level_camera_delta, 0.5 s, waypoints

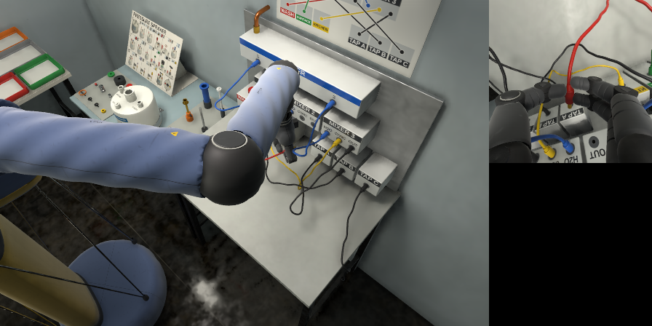R 82 956 759, 8 99 10, -31 -7 95, 7, tips 0 -18 159, 15 9 160, -15 15 161. Base. Camera 1961, -5 80 60, 100 6 0

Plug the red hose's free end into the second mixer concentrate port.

R520487542509475503493t500507497i500496497m500495498 B500500500
